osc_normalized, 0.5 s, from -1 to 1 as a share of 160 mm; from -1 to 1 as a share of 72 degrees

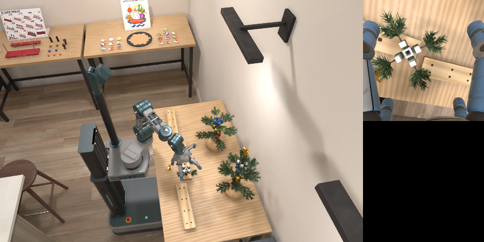R 420 -157 198, 22 -8 -97, -41 -91 -2, 160, tips 0 -93 157, 93 0 157, 0 93 158, -94 0 157. Base. Camera 303 -984 1665, 7 63 -77, 99 -12 -1

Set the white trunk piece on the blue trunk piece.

[0.027, 0.143, -0.005, -0.011, -0.069, 0.297, -1.00, 0.000, 0.000, 0.000, 0.000, 0.000, 0.000, 0.000, 0.000, 0.000, 0.000, 0.000, 0.000, 0.000, 0.000, 0.000]
